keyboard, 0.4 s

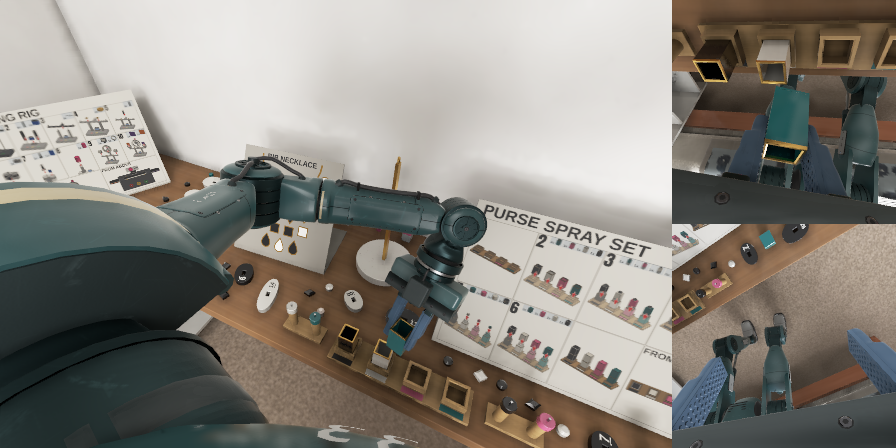R 410 212 10, 0 100 0, 74 0 -67, 110. L 106 489 273, -35 86 -37, 74 1 -67, 30. Base. Head 42 42. Camera 625, 0 67 74, 100 0 0

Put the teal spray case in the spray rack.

L> d84 f16 s39 q11 x30
